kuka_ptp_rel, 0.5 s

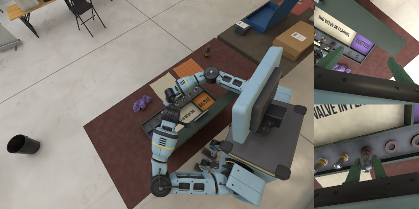R joints 99 12 -108 65 -86 71 -107, 553 -80 890, 0 0 -100, 34 94 0, 29. L joints 109 37 -65 110 104 -115 77, 397 170 1201, 0 0 -100, 0 100 0, 110. Torso joints 493. Base. Camera 265 395 2036, 31 -34 -89, -84 -54 -9

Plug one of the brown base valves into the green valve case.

R: PTP_REL {A1 -0.86, A2 -0.61, A3 -0.13, A4 -1.30, A5 -0.23, A6 -0.51, A7 -0.53}
R: GRIP(24.2)
L: PTP_REL {A1 0.00, A2 -0.03, A3 -0.02, A4 -0.07, A5 -0.03, A6 0.00, A7 -0.04}
